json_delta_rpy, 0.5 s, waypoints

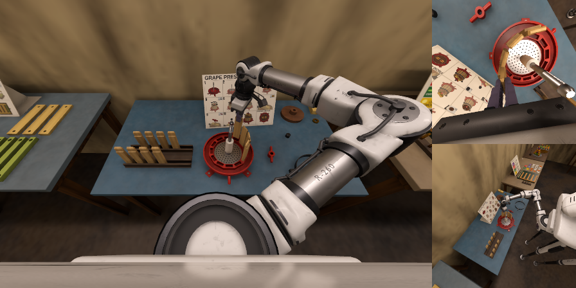R 730 -104 983, 1 0 -100, -86 50 0, 7. Base. Head 0 54. Camera 243 0 1466, 58 0 -81, 0 -100 0

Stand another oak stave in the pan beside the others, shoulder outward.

{"arm": {"position": {"x": -0.9, "y": -0.1, "z": -16.9}, "rotation": {"roll": 0.0, "pitch": 0.5, "yaw": 0.0}, "grip": 0.00}}
